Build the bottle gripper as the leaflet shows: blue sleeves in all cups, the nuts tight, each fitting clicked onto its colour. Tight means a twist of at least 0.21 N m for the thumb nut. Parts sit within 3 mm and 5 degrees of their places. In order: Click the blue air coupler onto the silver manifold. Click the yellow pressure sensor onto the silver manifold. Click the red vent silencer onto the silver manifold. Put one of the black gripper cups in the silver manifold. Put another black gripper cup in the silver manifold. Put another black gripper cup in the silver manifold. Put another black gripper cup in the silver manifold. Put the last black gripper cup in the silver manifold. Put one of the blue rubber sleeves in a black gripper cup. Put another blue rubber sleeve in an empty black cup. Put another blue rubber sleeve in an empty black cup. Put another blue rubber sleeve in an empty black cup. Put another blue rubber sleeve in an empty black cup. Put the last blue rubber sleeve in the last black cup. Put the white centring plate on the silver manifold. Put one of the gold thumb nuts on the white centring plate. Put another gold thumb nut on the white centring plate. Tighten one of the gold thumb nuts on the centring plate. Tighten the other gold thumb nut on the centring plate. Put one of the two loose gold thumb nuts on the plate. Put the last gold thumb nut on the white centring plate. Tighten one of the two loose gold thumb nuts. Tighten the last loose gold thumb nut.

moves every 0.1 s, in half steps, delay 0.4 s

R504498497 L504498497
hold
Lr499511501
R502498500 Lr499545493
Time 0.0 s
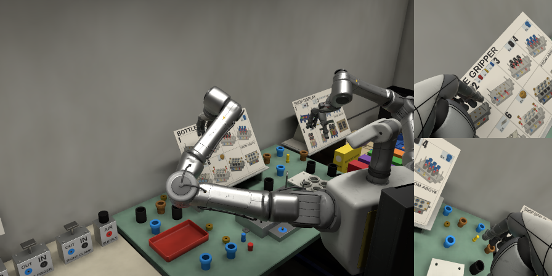C525 R619679645500600500468500595104t509490633i525612635m507613635r489613631e709654634 L502671607500600500532500405104t509510633i525388635m507387635r489387631e479674520

Li501500500r500563468
Lr501554444
Lr502525449
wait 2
Lr500500498
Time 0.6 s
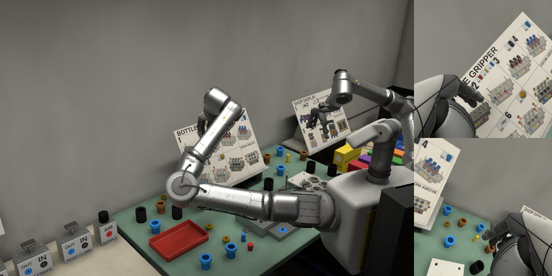C525 R619679645500600500468500595104t509490633i525612635m507613635r489613631e709654634 L502671607500600500532500405104t509510633i525388635m507387635r487444612e479674520

hold
Rr500489501
Rr499455493
Ri501500500r499437468
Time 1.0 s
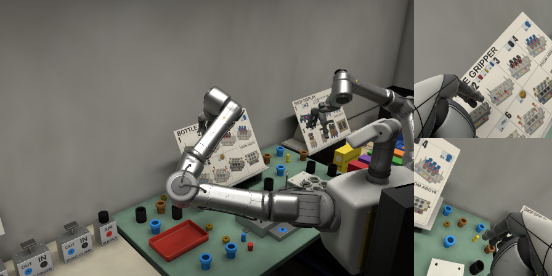C525 R619679645500600500468500595104t509490633i525612635m507613635r489613631e709654634 L502671607500600500532500405104t509510633i526388635m507387635r489457572e479674520

Rr500446443
Rr501475449
Rr501495472
hold
Rr501500498
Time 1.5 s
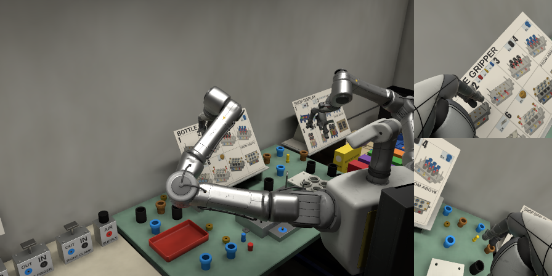C525 R619679645500600500468500595104t509490633i526612635m507613635r488548600e709654634 L502671607500600500532500405104t509510633i526388635m507387635r489457572e479674520

R502500498
R503504493496500503500r500500499
R504512487490502503500
R503518479484502504500
R504526471479504507500e509518503
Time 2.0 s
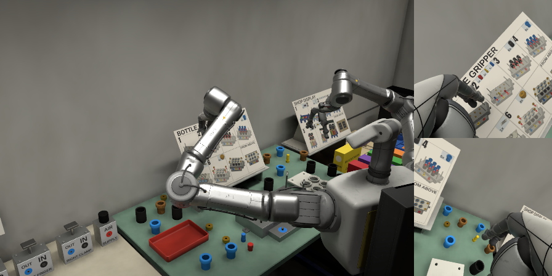C525 R619679645500600500468500595104t509490633i526612635m507613635r489543572e709654634 L502671607500600500532500405104t509510633i526388635m507387635r489457572e479674520

R505530463473506510500e514522502
R505534455465508511500e516526502
R506536445457510512500e518530501
R509534438451512511500e522534501
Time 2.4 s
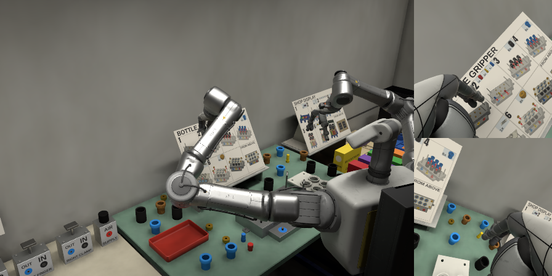C525 R619682641497600492469507595104t509490633i526612635m507613635r489543571e710657635 L502670607500600500532500405104t509510633i526388635m507387635r489457572e479674520

R510530430443516512500e524542500
R511524424437520511500e526550500
R513514421430524508500e532548497
R515502421422528506500e534552495
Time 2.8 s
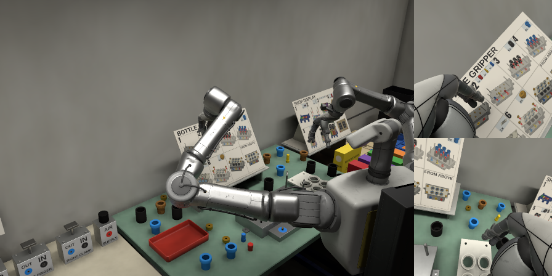C525 R619690630488593466474530592104t509490633i526612635m507613635r489543571e715662635 L502670607500600500532500405104t509510633i526388635m507387635r489457572e479674520

R515490423415532502500e533552491
R516478429411536497500
R516464441404540492500
R516452455397540485500
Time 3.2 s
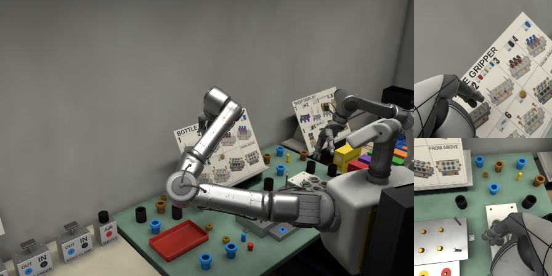C525 R620693612473567430484568571104t509490633i526612635m507613635r489543571e721672634 L502670607500600500532500405104t509510633i526388635m507387635r489457572e479674520

R517446475392540480500e547556475
R516442498385538473500
R515444522380536467500 L502498498
R515452546375532462500
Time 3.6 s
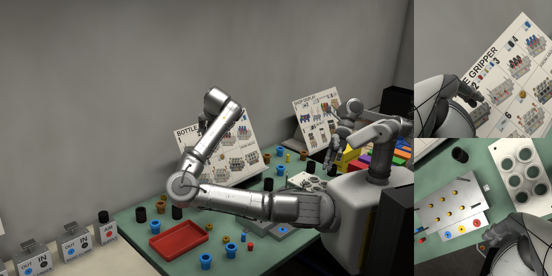C525 R622685597451514414501599515104t509490633i526612635m507613635r489543571e730683631 L502670607500600500532500405104t509510633i526388635m507387635r489457572e479674520

R507450574376530466500
R480426610388538482500e521530481
R451398645407550498500e498512500
R443396662421556500500e478502515
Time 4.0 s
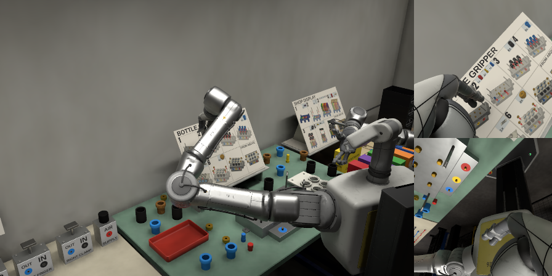C525 R624671600425464444514574434104t509490633i526612635m506613635r489543571e740693624 L502670607500600500532500405104t509510633i526388635m507387635r489457572e479674520

R450416667424556495500e478504515
R463446661422552489500e476504516
R471480646420544481500e480504513
R476510623422534475500e474504516
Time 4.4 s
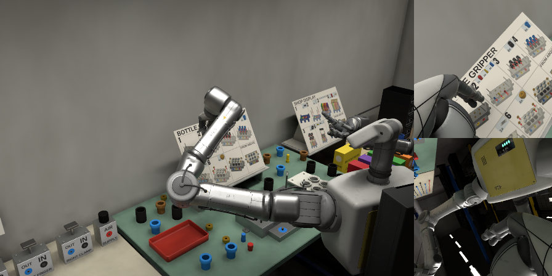C525 R617653628412452503493506400104t509490633i526612635m506613635r489543571e741695623 L502670607500600500532500405104t509510633i526388635m507387635r489457572e479674520

R476534597421526469500e474504516
R475554564424518465500e472502516
R478568530427508460500e470504517
R481576505435502455500e470502517
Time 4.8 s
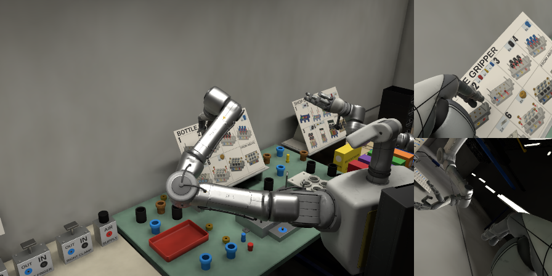C525 R608645664418479553460456420104t509490633i526612635m506613635r489543571e736693627 L502670607500600500532500405104t509510633i526388635m507387635r489457572e479674520

R484586486446496449500e470496517
R488590475458492446500e470490517
R497588466467488444500e470484517
R506578459474484447500e468484517
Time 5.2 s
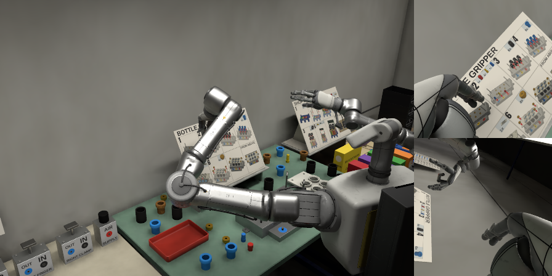C525 R603661676425533557438435455104t509490633i526612635m506613635r489543571e731693630 L502671607500600500532500405104t509510633i526388635m507387635r489457572e479674520

R515568451476480449500e470488515
R522556446477478451500e468486515
R528546443481476454500e472484512
R530536445484476460500e470488513 Le501504508
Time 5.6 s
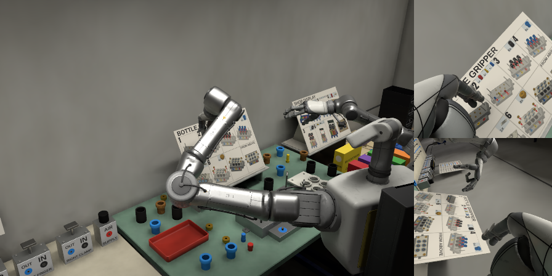C525 R601682670443573537418453467104t509490633i526612635m506613635r489543571e725690633 L502671607500600500532500405104t509510633i526388635m507387635r489457572e479674520

R533526449485476464500e470490513
R534520455487476466500e471490510 Le501508508
R533512461490476471500e477488509
R531508465490478475500e479490507 Le500496502
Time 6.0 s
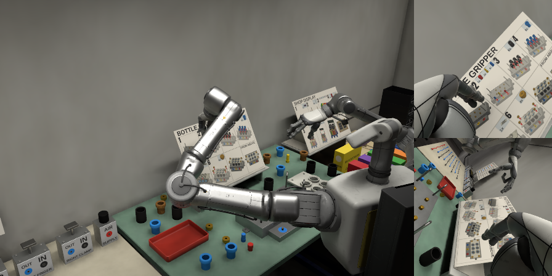C525 R607695658467593517412477458104t509490633i526612635m506613635r489543571e720688635 L502670607500600500532500405104t509510633i526388635m507387635r489457572e479674520

R528506470493482479500e481496507
R523500476494486485500
R518502483496488486500
R513498490497492490500
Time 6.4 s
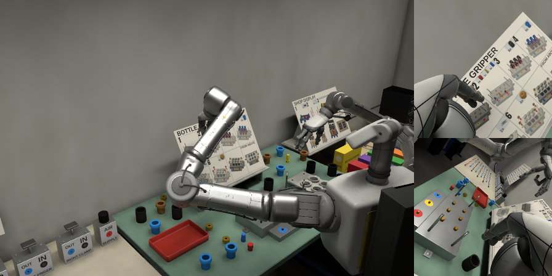C525 R615700648488599505417493444104t509490633i526612635m506613635r489543571e715686637 L502671607500600500532500405104t509510633i526388635m507387635r489457572e479675520

R509498493497496494500
hold
hold
hold
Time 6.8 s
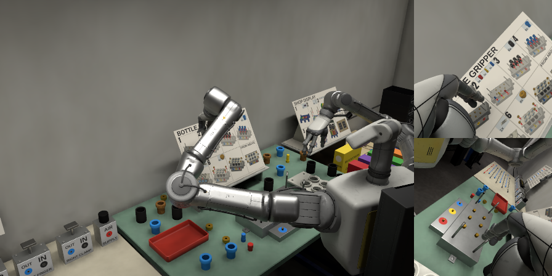C525 R620701643499600501423500436104t509490633i526612635m506613635r489543571e713684637 L502671607500600500532500405104t509510633i526388635m507387635r489457572e479674520

hold
hold
R504498497
hold
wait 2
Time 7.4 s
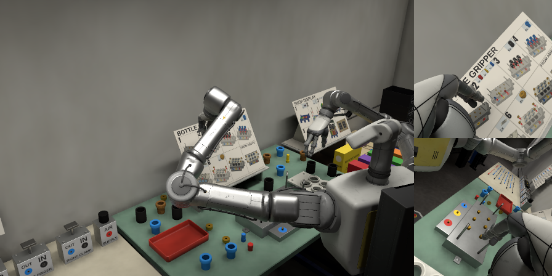C525 R621701643500600500424500435104t509490633i526612635m506613635r489543571e713684637 L502671607500600500532500405104t509510633i526388635m507387635r489457572e479674520

R504498499
R506498499 B500500502
R510498499 B500499504
R514498496500502500500 B501499507
R518498497500504500500 B501499509
R520498499500506500500 B501498511
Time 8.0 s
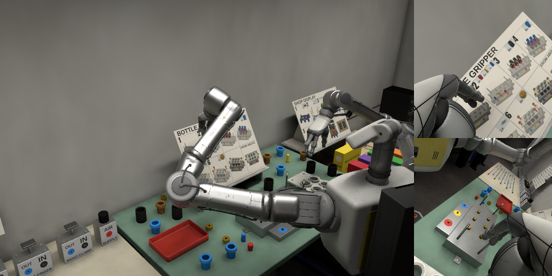C525 R621701643500600500424500435104t509490633i526612635m506613635r489543571e714684637 L502671607500600500532500405104t509510633i526388635m507387635r489457572e479674520

R524498496500506500500 B501498513
R528498496500506500500 B502498515
R530500496500506500500 B502498516
R530500498500506500500 B502497518
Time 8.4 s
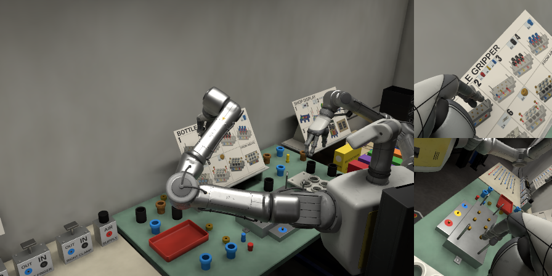C525 R621701643500600500424500435104t509490633i526612635m506613635r489543571e714684639 L500671605500600500534500406104t509510633i526388635m507387635r489457572e479674516

R534498497500508500500 B502497519
R538498496500508500500 B502497521
R540498496500508500500 B502497522
R540498496500510500500 B502496523
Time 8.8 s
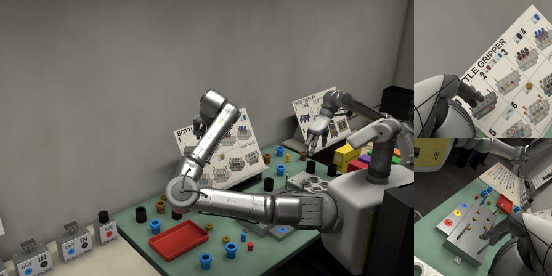C525 R621701643500600500424500435104t509490633i526612635m506613635r489543571e715684641 L496671599500600500539500408104t509510633i526388635m507387635r489457572e479674510

R540498496500510500500 B502496523
R542500496500508500500 B503496524
R542500496500508500500 B503497524
R540498496498510500500 B503497524
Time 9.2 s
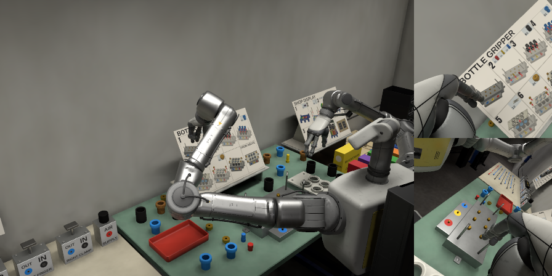C525 R621700643500600500424500435104t509490633i526612635m506613635r489543571e716683644 L492670592500600500544500410104t509510633i526388635m507387635r489457572e480674501

R540498496498510500500 B502496524
R540498496500508500500 B502496524
R542498496500508500500 B502497523
R538500496500508498500 B502497522
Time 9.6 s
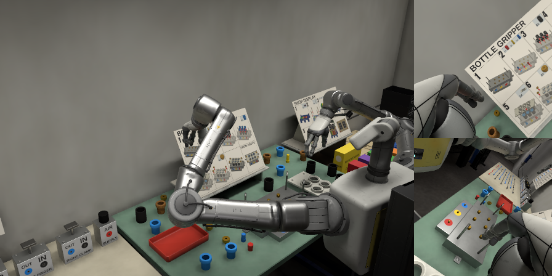C525 R621701643500600500424500435104t509490633i526612635m506613635r489543571e717682647 L487670583500600500551500414104t509510633i526388635m507387635r489457572e482674491

R534500497500508498500 B502497521
R534498497500508500500 B502497519
R532498497500508500500 B502497518
R530498498500506500500 B502497517
